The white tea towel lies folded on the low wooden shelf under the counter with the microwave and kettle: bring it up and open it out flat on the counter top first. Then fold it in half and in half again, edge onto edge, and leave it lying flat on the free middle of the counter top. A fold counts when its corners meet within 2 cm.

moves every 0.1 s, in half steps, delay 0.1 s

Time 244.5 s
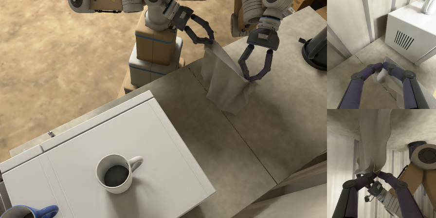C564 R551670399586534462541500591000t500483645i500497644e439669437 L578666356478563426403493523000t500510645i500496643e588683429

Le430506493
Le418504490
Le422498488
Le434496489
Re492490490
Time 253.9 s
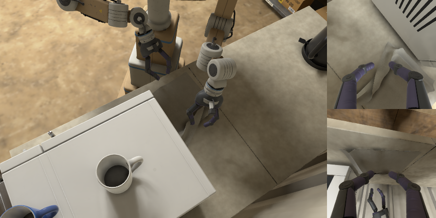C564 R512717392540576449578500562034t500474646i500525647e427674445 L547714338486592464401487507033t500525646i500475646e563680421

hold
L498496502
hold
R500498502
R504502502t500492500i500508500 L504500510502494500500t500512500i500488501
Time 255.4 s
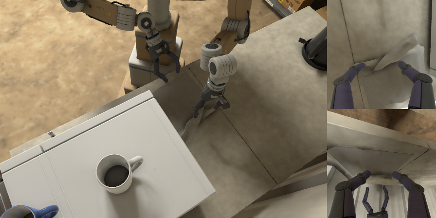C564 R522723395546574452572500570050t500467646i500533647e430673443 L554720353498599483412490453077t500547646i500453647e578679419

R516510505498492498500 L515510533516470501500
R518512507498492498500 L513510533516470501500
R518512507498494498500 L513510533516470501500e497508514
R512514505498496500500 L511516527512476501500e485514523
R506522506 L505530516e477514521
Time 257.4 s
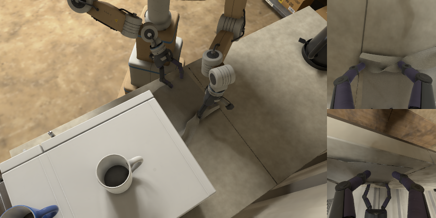C564 R527735396550573454567501574050t500467646i500533647e435674443 L559734362501600499431500428077t500547646i500453647e575682425

hold
R500506504 L496504502
R500514504 L494512502
R500510504
L498502504t500501500
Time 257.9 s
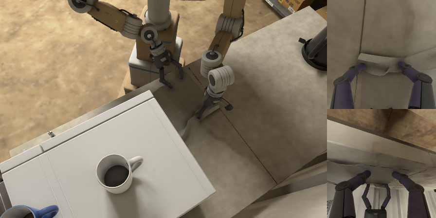C564 R527737396551573454567500574049t500467646i500532646e436674444 L558736362501600499431500428077t500547646i500453647e574682425

R498504504
hold
Ri500502501 L500498500
L506498490500502500500
Rt500500501 L515500479500504500500
Ri500503501 L521500473500504500500t500501499
L523498471498504500500
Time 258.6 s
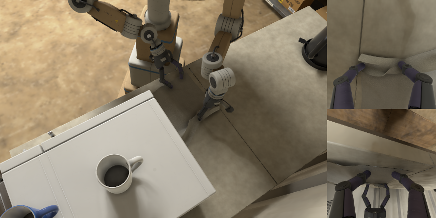C564 R527737396551573454567500574049t500466646i500532646e436674444 L560736360501600499430500429078t500548646i500453646e572682423

L521498471498504500500
L521498471498506500500t500499500
Ri500503501 L519498473498506502500
L521498471498506502500
Rt500499500i500504501 L521498471498506500500i500501501
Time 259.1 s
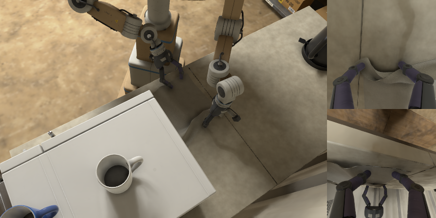C564 R527737396551573454567500574049t500467646i500532646e436674444 L565736352500600499427500432079t500548645i500452646e570678417

L519500475
L513498485498502500500
hold
hold
Ri500505501
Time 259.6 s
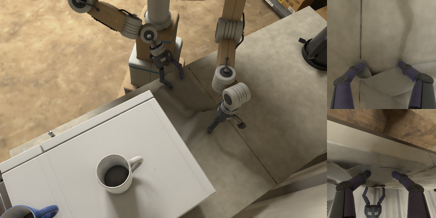C564 R527737396551573454567500574049t500467646i500532647e436674444 L569736346500600499425500434078t500547646i500452647e569675412

Li500501500
hold
L500498504498500502500
R502504506500498500500 L508494508489500512500i500501500
R508504510498496498500i500506501 L517490515481500521500
R515506515496494496500t500499500 L531490523483498517500
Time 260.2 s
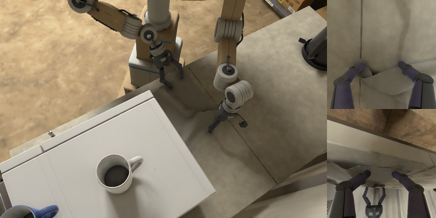C564 R527737396551572454567500575049t500466646i500532647e436674444 L570736346497600496425495434077t500547646i500453646e570677414

R521504515496492496500 L537494530490494510500
R523504517496492498500 L539496530494492506500
R525504517498492498500 L537496528494492506500i500497501
R523504517498492496500 L535496528494492506500i500496501
R521504517496492496500t500501500 L535498530496492506500i500495501
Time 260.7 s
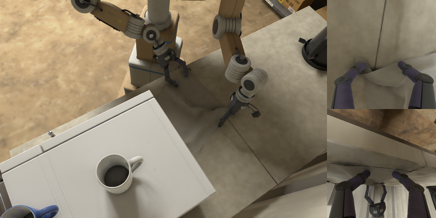C564 R533737399557569455562500578051t500465646i500533647e438674444 L579734352488598486429481432074t500547646i500456646e571682424

R523504517496492496500 L537498530496492504500
R523504515496492496500 L537498530496492504500i500493500
R523504515496492498500t500501499 L537498530496492506500i500493500
R523504517498492498500i500504500 L535498528496494506500i500492500
R515504513498494498500t500501500 L523500519496496504500
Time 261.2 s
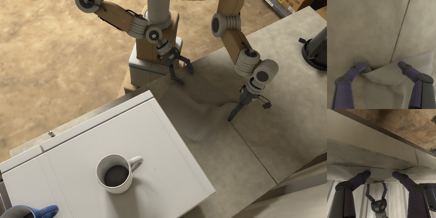C564 R540737402563565457556500583050t500466646i500534647e441675445 L589733359484597480436475428075t500547646i500455647e571684429

L508500510i500492500
Rt500500501
R498504504500500502500i500503501
L500498504500498500500t500495500i500501500
Rt500499500 L500476500508496498500i500504500
Ri500502501 L498454494516494497500t500495500
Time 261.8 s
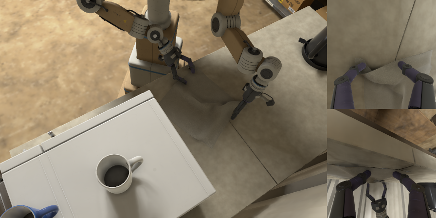C564 R541737403564564458555500584051t500467646i500534646e443675446 L591733361484597479437474427075t500546646i500454647e571685430

L481462485518492495500t500495501i500505500
L459484476518492495500t500495500i500505500
L447498472518492495500t500496500i500505500
L449500472516492495500t500495499i500508499
L457504478516494495500t500499500i500502500
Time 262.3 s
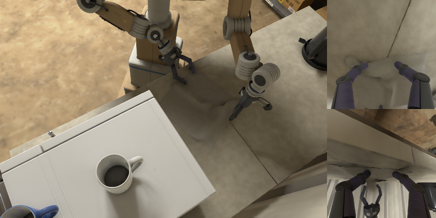C564 R541737403565564458555500584051t500466646i500534647e442675446 L585728356490599494441489420060t500538646i500461647e580681422

L469508485514494497500
Ri500502500 L484506493508496498500
hold
L498496502
Ri500501501 L498496502
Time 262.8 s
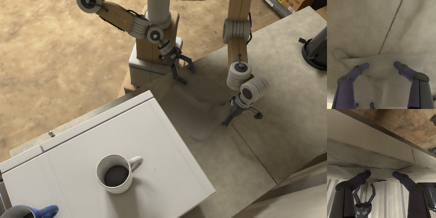C564 R541737403565564458555500584051t500467646i500534646e442675446 L578730352493600505444500417057t500537646i500463647e577677414

L498498502
Rt500499501 L494514504
L492530506
L492528506
R498504502i500501500 L496514504
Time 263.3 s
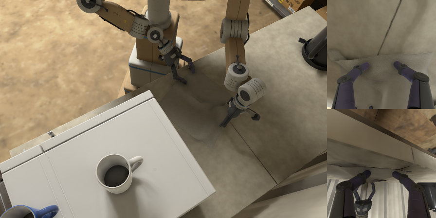C564 R541737403565564458555500584051t500466646i500534647e442675446 L577734352493600505444500417057t500537646i500463647e575677415

L498508502
L500508500
L500504492496504496500
L501502482492510490500
Rt500500499 L501502476489514487500
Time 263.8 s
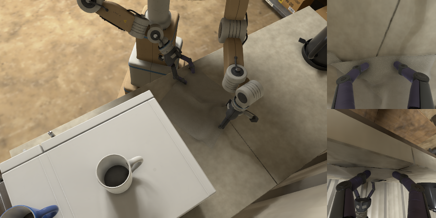C564 R541737403564564458555500584051t500466647i500533647e443675446 L577736351495600503443500418058t500537646i500462646e573677414

L501502474488514489500
L501502474488514489500t500501500
Ri500500501 L501502474488514489500i500502501
L501502476488514489500
L499502478488512489500
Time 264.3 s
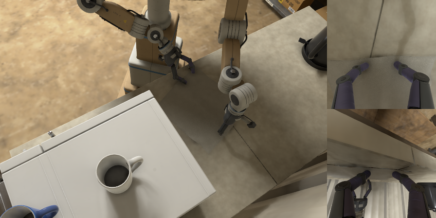C564 R541737403565564458555500584050t500466646i500533647e443675446 L577736343505600495433500426059t500537646i500462646e572675412

L501502484492508494500
L500502494496504498500t500501501
Li500503501
hold
Ri500501500 L500502504498500500500
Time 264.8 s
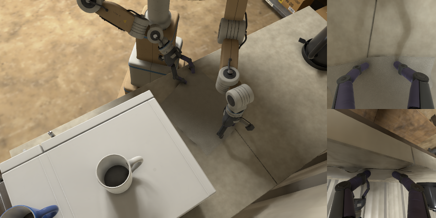C564 R541737403565564458555500584050t500466646i500533647e443675446 L577736340509599490430500429058t500537646i500462647e572675411

L496502508
R498500502 L491500512t500501500
R496484502500502502500t500500501 L491486514
R496464500500504504500 L495470512i500502500
R487462487502508504500 L500462510502500502500i500500499
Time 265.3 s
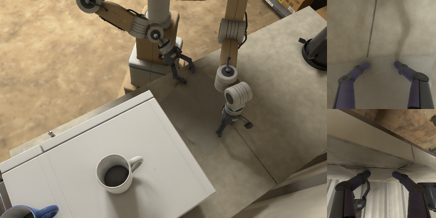C564 R541736403564564458555500583051t500466646i500533647e442675445 L576735342510599490429500429057t500538647i500464647e572676413

R475472469504514506500i500499500 L501466512504498504500t500499499i500499499
R468480456506516506500 L505470512506498506500i500498500
R468482456506514506500 L505472512506498506500
R466482456506514506500 L504478508504498504500i500499500
R468482458504514506500
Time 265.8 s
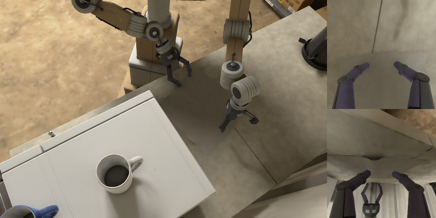C564 R534729393555570453565500576050t500466647i500533647e440673442 L577727344506600493431499428057t500537646i500463647e576676413

R477486473502510504500
R488494489
hold
hold
R506522508500502500500t500506500i500495500 L504524498494502494500t500496500i500505500
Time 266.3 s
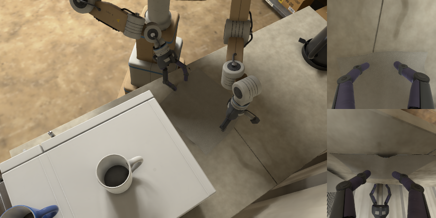C564 R530727388550572452569500572050t500466647i500533647e439671440 L578727344505600494431499428057t500537646i500463647e577675413

R510546510500506500500 L506546494490506490500t500498501i500502500
R506538508t500506500i500494500 L504538498t500493499i500511498
R500518506t500502499i500498499 L502516502t500496500i500505500
Rt500507498i500491498 L500502502498500498500t500495500i500504500
Rt500501500i500499500 Lt500496501i500503501
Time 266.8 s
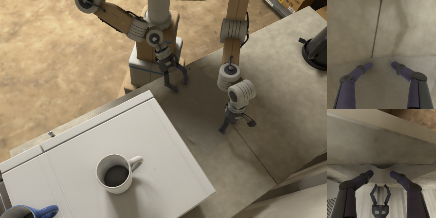C564 R532735389549572450571500570037t500473646i500527646e443673443 L579734343509599490429500430043t500531645i500471646e574677414

Rt500504499i500494499 Lt500496500i500504500
Rt500498501i500502501 Lt500495499i500508499
R500498504e502494492 L498498504t500498500i500502500
R500506504i500502501e504492492 L496506504t500493498i500510497
R500510504e508494494 L494512504t500500501i500498501
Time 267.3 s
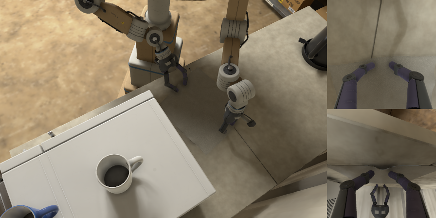C564 R532735389549572450571500570033t500475646i500525647e443672442 L579735343510599489429500430032t500525646i500477646e574677415

R500508504e506498496 L496508504
hold
R498502504 Lt500504501
Ri500501500 Lt500505501i500496501
Rt500506500i500495500 Lt500497501i500503501
L498502502
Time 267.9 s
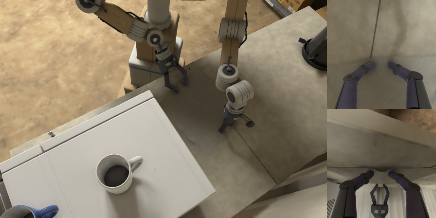C564 R532737389549571450571500570034t500474646i500524647e443672441 L578736343510599489429499430028t500523645i500478646e573677415

R498504502e504494494 L498504502t500496501i500504501
Rt500506500i500495500 Lt500495500i500505500
Rt500506500i500495500 Lt500495500i500505500
Rt500506500i500495500 Lt500495500i500505500
Rt500507499i500495500 Lt500495500i500505500
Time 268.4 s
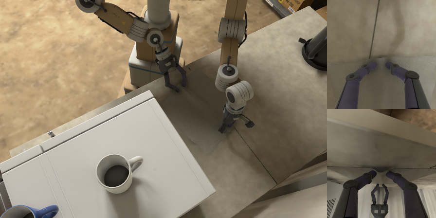C564 R532737389549571450571501570021t500480647i500518647e444671441 L578736342510599489429499430018t500517646i500482647e573677414

Rt500507499i500495500 Lt500500499i500506500
Rt500507499i500495500 Lt500501499
Rt500506500i500495500 Lt500497499i500504499
Rt500506500i500494500 Lt500486496i500516493
Rt500507499i500494500 Lt500477491i500528486
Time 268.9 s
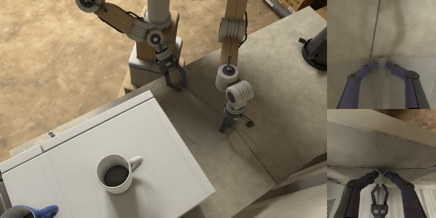C564 R532737389549571450571500570009t500487647i500512647e444671440 L578736343510599489429500430016t500517646i500485647e573677414

Rt500507499i500494499 Lt500476488i500532481
Rt500507499i500494499 Lt500482490i500525485
Rt500507499i500494499 Lt500483491i500524486
Rt500505499i500496499 Lt500503504i500497505
Rt500512494i500484492 Lt500502503i500497504
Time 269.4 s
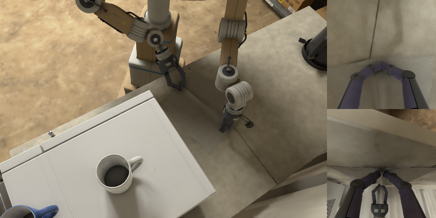C564 R532736389549571450571500570000t500492647i500509648e443671440 L578737343510599489429499430000t500506643i500495643e573677415

Rt500521489i500471483 Lt500501503i500499503
Rt500526484i500463475 Lt500499502i500503501
Lt500498501
Ri500464476 Lt500497501i500505500
Lt500498500i500503500
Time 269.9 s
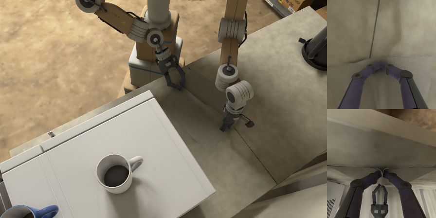C564 R532737389549571450571500570000t500493646i500507647e444671440 L578736343510599489429499430000t500506646i500493647e573677414

L502498504t500516500i500487499
L502488504t500526499i500475498
L502480510500498500500t500527498i500473498
L501480522500494500500t500514499i500487500
L503486524500494500500t500501500i500498500
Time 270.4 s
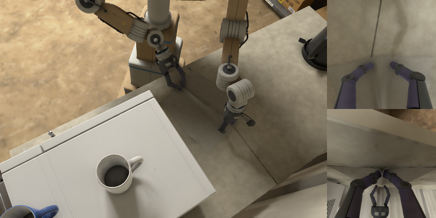C564 R532737389549571450571500570000t500494646i500508647e443671441 L578734344510599489430499429043t500531645i500471646e574677415

Lt500496501i500503501
hold
hold
hold
hold
L492504504
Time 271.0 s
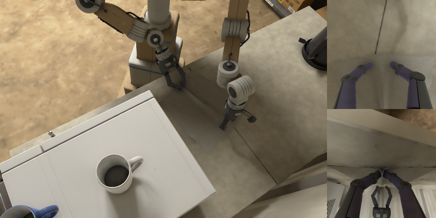C564 R532737389549571450571500570000t500494646i500507647e443671441 L579733346510599490431500428039t500528646i500472647e576678417

L488510503
L490514504
L496514502
hold
L498502504
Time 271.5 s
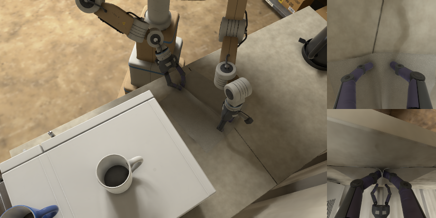C564 R532737389549571450571500570000t500494646i500507647e443671441 L577736346510599490431500428039t500528646i500472646e574678417

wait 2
Lt500496500i500504500
hold
Lt500496500
Lt500496500i500504500
Lt500496500i500504500
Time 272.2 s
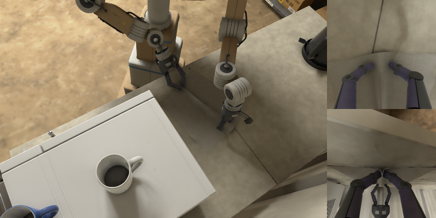C564 R532737389549571450571500570000t500494646i500508647e444671441 L577736346510599489431499428033t500524646i500475646e574678417

Lt500496500i500504500
Lt500496501i500504501
Lt500496501i500504501
Lt500496500i500504500
Lt500495500i500505500
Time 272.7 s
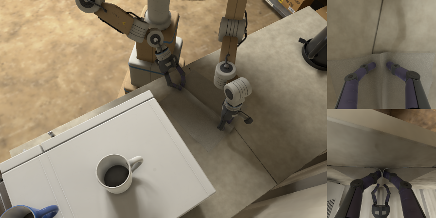C564 R532737389549571450571500570000t500494646i500507647e444671441 L577736346510599489431499428022t500519646i500480647e574678417

Lt500495500i500505500
Lt500495500i500505500
Lt500495500i500505500
Lt500495500i500505500
Lt500496500i500504500
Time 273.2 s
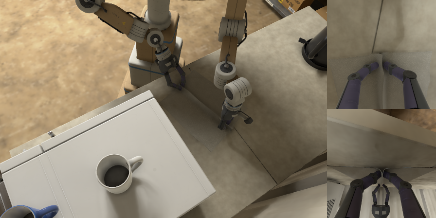C564 R532737389549571450571500570000t500494646i500507647e444671441 L577736346510599489431499428008t500512646i500487646e574678417

Lt500496500i500504500
Lt500496500i500504500
Lt500496500i500504500
Lt500501500i500505500
Li500503500
Lt500490496i500514494
Lt500481491i500525486
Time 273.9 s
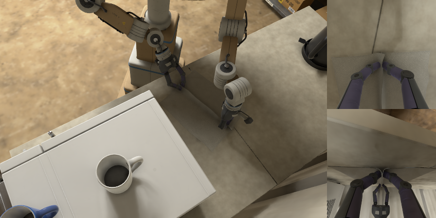C564 R532737389549571450571500570000t500494646i500507647e444671441 L577736346510599489431499428001t500509646i500492647e574678417

Lt500474486i500534478
Lt500476486
Li500534478
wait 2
R494490502 L496486500
R492474500 L494472498502500502500
